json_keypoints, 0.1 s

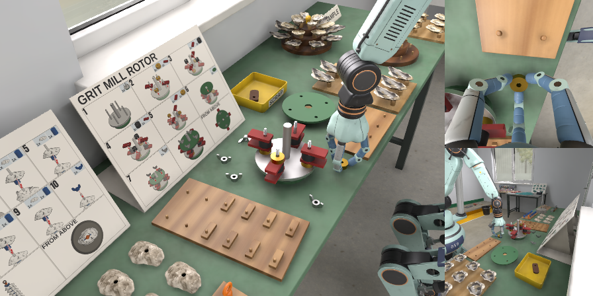R 320 155 755, 0 0 -100, -84 54 0, 28, tips 0 -21 147, 20 11 147, -20 11 147. Base. Camera 200 930 1441, 39 -66 -65, -88 -47 -6
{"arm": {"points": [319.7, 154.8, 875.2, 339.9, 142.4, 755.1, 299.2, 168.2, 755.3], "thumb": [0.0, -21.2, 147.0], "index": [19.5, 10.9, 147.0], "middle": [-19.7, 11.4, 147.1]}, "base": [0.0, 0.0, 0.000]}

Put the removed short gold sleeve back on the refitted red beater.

{"arm": {"points": [320.1, 153.9, 879.7, 333.5, 145.6, 759.7, 306.2, 163.0, 759.8], "thumb": [0.0, -14.6, 143.9], "index": [10.3, 6.1, 142.4], "middle": [-10.2, 5.6, 142.6]}, "base": [-0.1, 0.1, 0.000]}
